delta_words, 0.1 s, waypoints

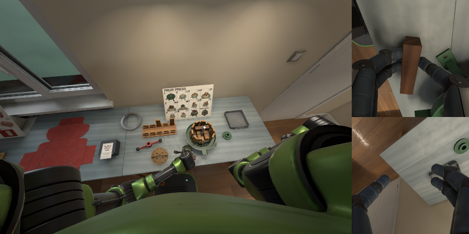R 647 638 212, 7 98 16, -93 0 38, 65, tips 0 -42 145, 12 41 147, -12 40 147. L 71 899 199, 1 100 2, 12 -2 99, 20, tips 0 19 145, 12 -18 147, -12 -18 147. Base. Head -6 59. Camera 950, 0 86 51, 100 0 0

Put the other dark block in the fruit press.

R right 1 tipaway 0 open 1t500500501i500500500m500500500 L right 7 up 65 away 2 cw 1 close 15t500475488i500518492m500522491 B500500500 E499500
